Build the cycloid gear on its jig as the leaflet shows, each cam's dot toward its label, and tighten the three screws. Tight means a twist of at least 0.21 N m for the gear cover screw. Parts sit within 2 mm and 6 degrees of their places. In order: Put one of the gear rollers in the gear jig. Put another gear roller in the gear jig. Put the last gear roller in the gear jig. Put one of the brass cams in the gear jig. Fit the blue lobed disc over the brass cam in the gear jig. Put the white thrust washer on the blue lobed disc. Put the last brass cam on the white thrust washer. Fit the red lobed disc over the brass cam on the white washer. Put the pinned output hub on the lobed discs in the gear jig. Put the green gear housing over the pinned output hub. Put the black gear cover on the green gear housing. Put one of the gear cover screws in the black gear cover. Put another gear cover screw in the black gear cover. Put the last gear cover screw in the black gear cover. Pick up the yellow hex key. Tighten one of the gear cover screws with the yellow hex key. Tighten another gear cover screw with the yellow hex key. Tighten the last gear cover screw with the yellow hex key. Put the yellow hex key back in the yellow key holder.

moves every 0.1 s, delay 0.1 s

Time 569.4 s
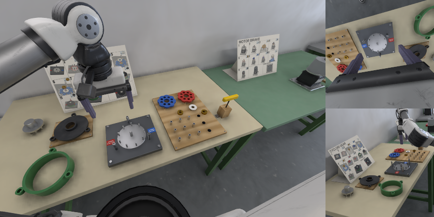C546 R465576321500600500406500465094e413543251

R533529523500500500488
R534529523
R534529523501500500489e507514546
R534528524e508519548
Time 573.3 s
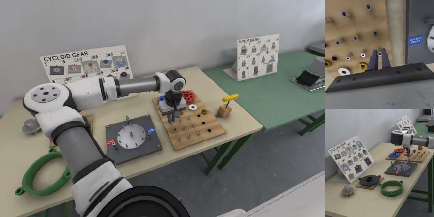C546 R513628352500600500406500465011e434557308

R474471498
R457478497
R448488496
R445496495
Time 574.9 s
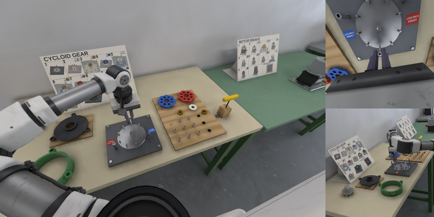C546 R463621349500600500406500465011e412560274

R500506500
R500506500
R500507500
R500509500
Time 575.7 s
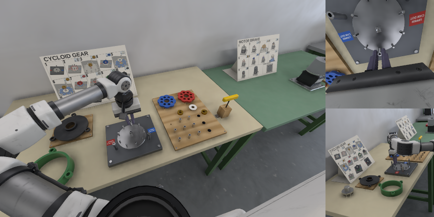C546 R463626348500600500406500465011e411563274

R500504500500500500509
hold
hold
hold
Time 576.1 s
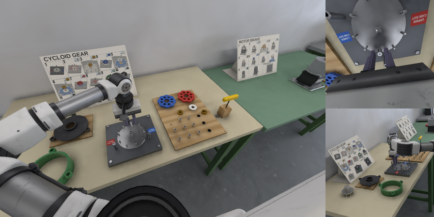C546 R463628348500600500406500465024e411564274

hold
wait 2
R500490500
R501479501
R508475501
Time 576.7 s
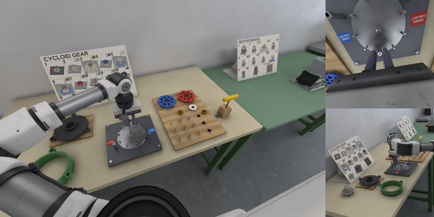C546 R463626348500600500406500465020e411563274

R519479502500501500505
R534487504
R546494507500500500503
R552498507
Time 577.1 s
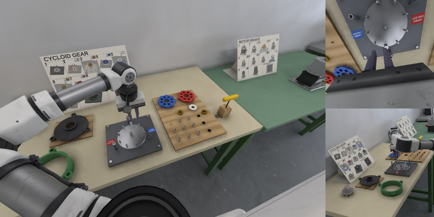C546 R471618350500600500406500466020e414558279

R553499507500500500503
R553500507
R553500508
R553500508
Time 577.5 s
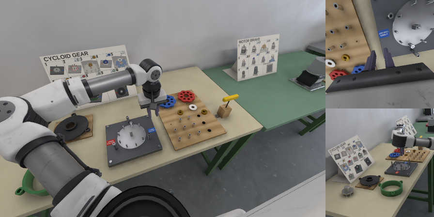C546 R494617353500600500406500466023e424556295

R553502507500500500503
R550508506
R544514506
R529518504501500499500
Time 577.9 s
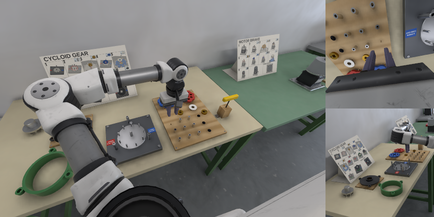C546 R516618356499600500406499466026e438555311

R514520502
R504513500
hold
R500500500
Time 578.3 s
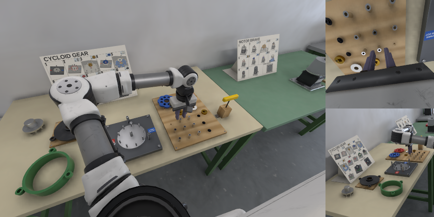C546 R524626357500600500406500466026e443558317

hold
R500501500
R501505500
R501509499
R501512499
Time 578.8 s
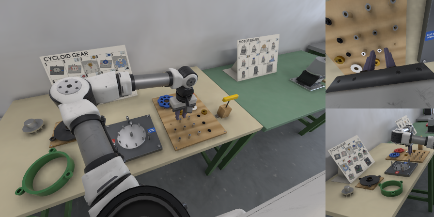C546 R524626357500600500406500466026e443559317

R500511500
R500506500
R500502500
hold
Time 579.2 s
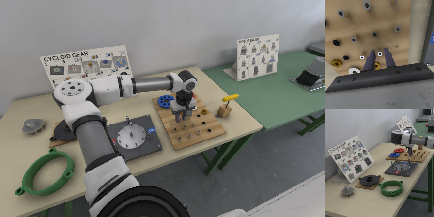C546 R525631356500600500406500466026e443561317

R500500500500500500474
hold
hold
hold
hold
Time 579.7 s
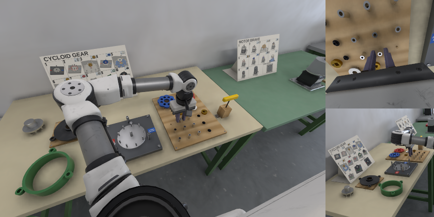C546 R525631356500600500406500466016e443561317

hold
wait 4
R500491500
R500481500
R498473500
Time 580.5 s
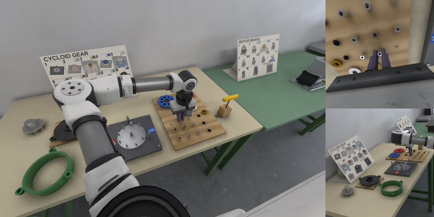C546 R525629356500600500406500466011e443560317

R494471499e497483492
R481471496
R467474494
R457484492
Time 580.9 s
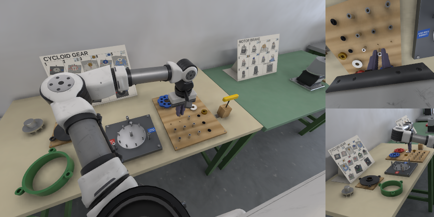C546 R521617356500600501406500466011e441553313

R452494491
R451499490
R450500490
R450500491
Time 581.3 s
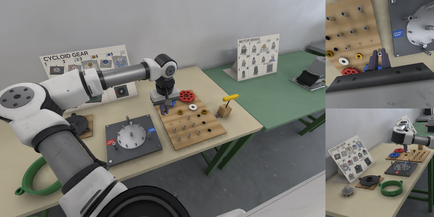C546 R501613352500600501406501466011e427553299

R451501491
R454506491
R460512492
R473517495
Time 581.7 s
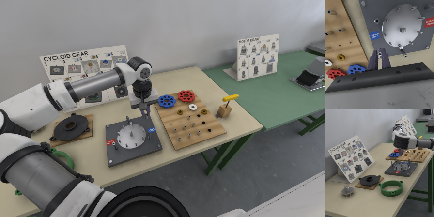C546 R481614348500600501406501466011e417556283

R487518498
R496512500
hold
hold
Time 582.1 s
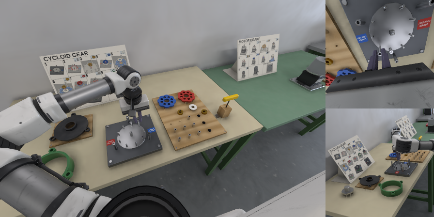C546 R473620347500600500406500466011e413559278

hold
R501502500
R501504499
R500506499
R500506500
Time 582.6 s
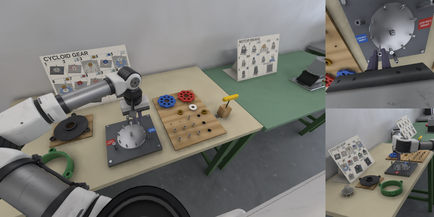C546 R473621347500600500406500466011e414560278

R500506500
R500507500
R500508500
R500508500
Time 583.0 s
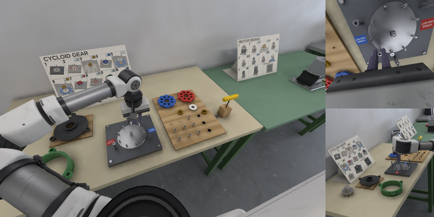C546 R473624347500600500406500465011e413561278

R500507500
R500507500500500500515
R500504500500500500509
hold
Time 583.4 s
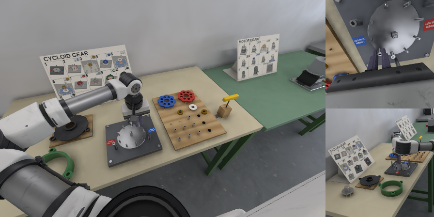C546 R473627347500600500406500465011e413563279

hold
R500500500
hold
hold
hold
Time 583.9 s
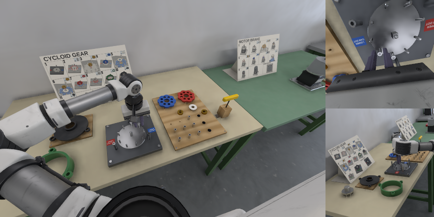C546 R473628347500600500406500466020e413563279

R500489500
R502478501
R509475502
R520479505500500500505
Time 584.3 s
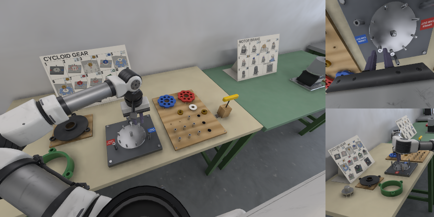C546 R474622347500600500406500465020e413561279

R536487508
R548494511499500500503
R553498512
R554500513
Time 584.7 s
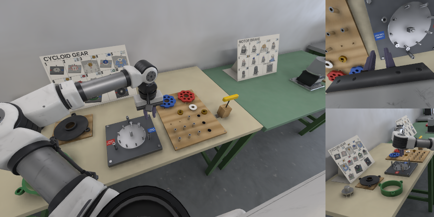C546 R490617351500600500406500465025e420557290

R554501512
R554500512
R554500513
R554501513501500500503
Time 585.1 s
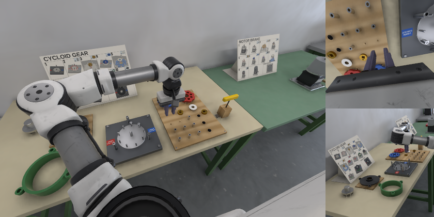C546 R513617356500600499406500465023e434555307

R551507512
R545513510
R530519507
R515520503
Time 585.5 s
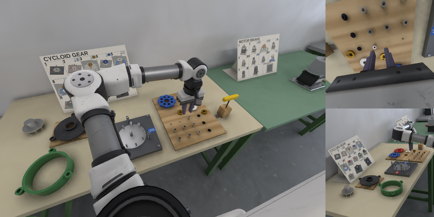C546 R534621361499600500406499465026e451556321

R505514501
hold
hold
hold
hold
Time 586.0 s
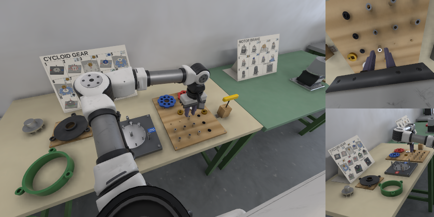C546 R536625361500600500406500465026e454559324

R500505499
R500510499
R500512499
R500511500
hold
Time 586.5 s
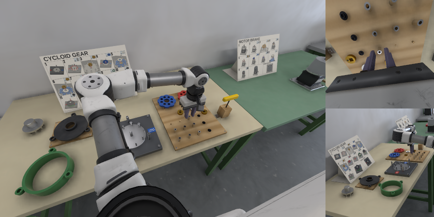C546 R536629361500600500406500465026e454561324

R500502500
hold
R500500500500500500474
hold
hold
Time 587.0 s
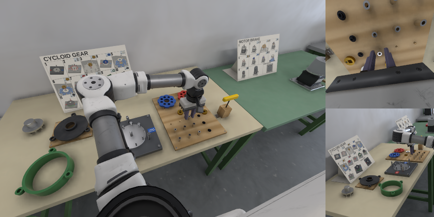C546 R536630361500600500406500465026e454561324

hold
hold
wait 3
R500490500
R500479499
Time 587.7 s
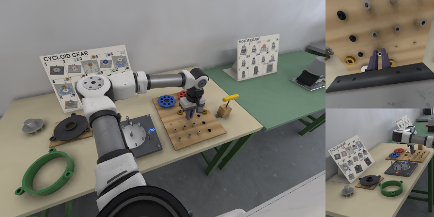C546 R536630361500600500406500465011e454561324

R497470498
R491467497
R475470491
R461478485
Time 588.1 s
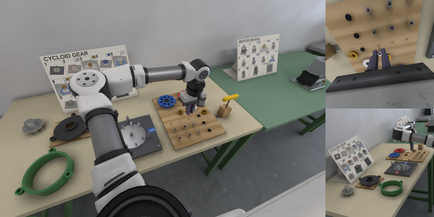C546 R535621360500600500406500465011e452556322

R452488482
R449496480499500500500
R448500480e460499461
R448500480
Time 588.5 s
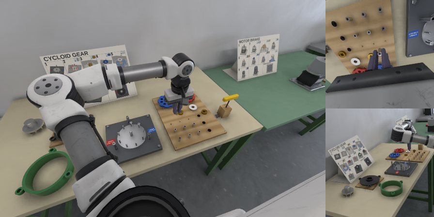C546 R516613353500600501406500465011e436553309

R448500480
R449501480
R451505481
R455510483
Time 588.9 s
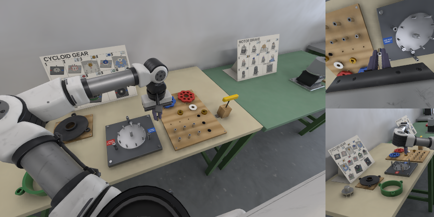C546 R493613344500600500406500465011e421554290

R470517489
R485520495
R495514498
hold
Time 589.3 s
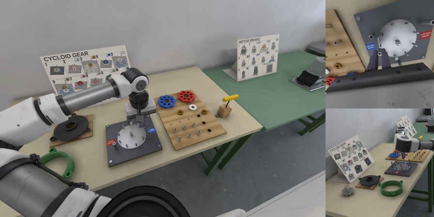C546 R480619339500600500406500465011e414559278

hold
hold
R500502501
R500504501
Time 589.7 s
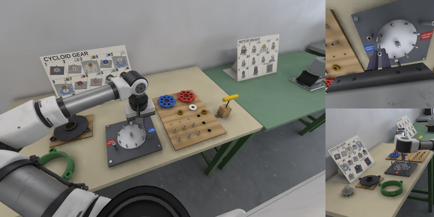C546 R479621339500600500406500465011e413560277

R500506501
R500506500
R500507500
R500508500
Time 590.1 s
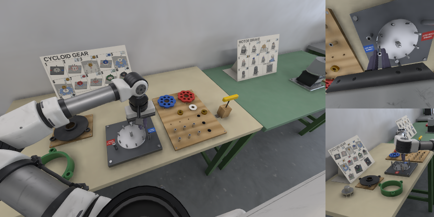C546 R479623339500600500406500465011e413560278

R501507500
R500508500
R500508500
R500507500500500500515
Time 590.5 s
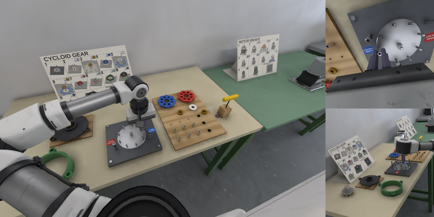C546 R479626339500600500406500465011e413562278

R500504500500500500509
hold
hold
hold
